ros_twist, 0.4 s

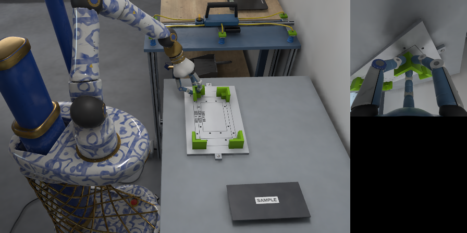R 327 357 36, 43 -3 -90, 71 63 32, 16, tips 0 -15 145, 14 7 145, -14 9 144. Base. Camera 541 -614 884, -21 67 -71, 96 28 -2

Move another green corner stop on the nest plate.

twist: {linear: {x: 0.001, y: -0.002, z: 0.025}, angular: {x: 0.00, y: 0.00, z: 0.00}}
gripper: {position: 0.001}
thumb: {thumb_x: 0.000, thumb_y: 0.000, thumb_z: 0.000}
index: {index_x: 0.000, index_y: 0.000, index_z: 0.000}
middle: {middle_x: 0.000, middle_y: 0.000, middle_z: 0.000}
cmd_vel: {linear: {x: 0.000, y: 0.000}, angular: {z: 0.000}}
